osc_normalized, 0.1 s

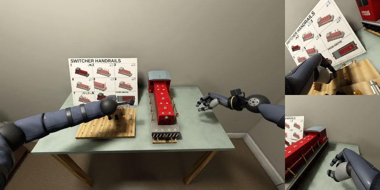R 565 -311 914, 4 64 -77, 100 0 6, 4, tips 15 32 125, 16 60 125, 6 43 74, -10 40 66, -21 39 59. L 633 152 845, 23 5 -97, -95 -21 -24, 0, tips 16 -40 125, 17 -51 125, 6 -44 66, -10 -42 59, -21 -41 54. Base. Camera 135 -2 1374, 76 -2 -65, -2 -100 0

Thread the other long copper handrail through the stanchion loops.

[0.000, 0.000, 0.000, 0.000, 0.000, 0.000, 0.91, 0.000, 0.000, 0.000, 0.000, 0.000, 0.000, 0.000, 0.000, 0.000, 0.000, 0.000, 0.000, 0.000, 0.000, 0.000, 0.001, 0.002, -0.011, 0.000, 0.000, 0.000, 1.00, 0.000, 0.000, 0.000, 0.000, 0.000, 0.000, 0.000, 0.000, 0.000, 0.000, 0.000, 0.000, 0.000, 0.000, 0.000, 0.000, 0.000, 0.000]
